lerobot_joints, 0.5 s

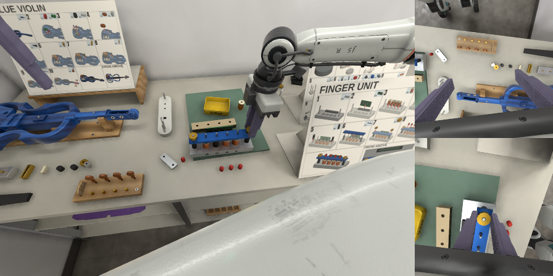R joints 107 63 -113 116 -86 80 155, 404 -289 104, 0 0 -100, -97 23 0, 27. L joints 112 37 -81 81 -75 115 -131, 483 219 346, 0 0 -100, 0 100 0, 128. Torso joints 400. Base. Head -22 53. Camera 139 -28 511, 56 -22 -80, -37 -93 0
{"right_j1.pos": 107.5, "right_j2.pos": 62.8, "right_j3.pos": -113.2, "right_j4.pos": 116.1, "right_j5.pos": -86.1, "right_j6.pos": 79.6, "right_j7.pos": 154.9, "right_grip.pos": 21, "left_j1.pos": 112.0, "left_j2.pos": 36.7, "left_j3.pos": -80.6, "left_j4.pos": 80.8, "left_j5.pos": -74.9, "left_j6.pos": 114.6, "left_j7.pos": -131.0, "left_grip.pos": 100, "t1.pos": 400.1, "forward.pos": 0.0, "left.pos": 0.0, "turn_left.pos": 0.0, "pan.pos": -21.9, "tilt.pos": 53.0}

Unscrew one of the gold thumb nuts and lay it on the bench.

{"right_j1.pos": 107.2, "right_j2.pos": 62.7, "right_j3.pos": -113.0, "right_j4.pos": 116.0, "right_j5.pos": -86.1, "right_j6.pos": 79.7, "right_j7.pos": 113.6, "right_grip.pos": 17, "left_j1.pos": 112.0, "left_j2.pos": 36.7, "left_j3.pos": -80.6, "left_j4.pos": 80.8, "left_j5.pos": -74.9, "left_j6.pos": 114.6, "left_j7.pos": -131.0, "left_grip.pos": 100, "t1.pos": 400.1, "forward.pos": -0.1, "left.pos": 0.0, "turn_left.pos": 0.0, "pan.pos": -21.9, "tilt.pos": 53.0}
